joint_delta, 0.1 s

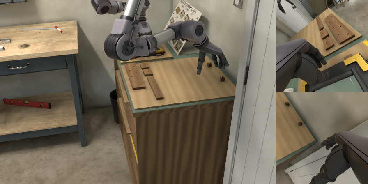R joints -42 14 136 0 -58 8, 257 -318 225, -1 -10 -100, 100 5 -2, 96, tips 15 -12 123, 26 105 124, 5 106 125, -16 106 122, -40 102 103. L joints 1 29 80 64 -95 -109, 332 381 96, 0 0 -100, 23 97 0, 20, tips 15 -29 124, 22 -65 126, 5 -65 125, -11 -40 66, -27 -38 60. Torso joints 730. Base. Camera -613 -1240 843, 42 76 -51, 86 -50 -4

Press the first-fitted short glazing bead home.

R499500500501501500500t500500500i500500500m500500500r500500500 L552461431437462426501t500501501i500500500m500500500r500500500l500500500 B500500500
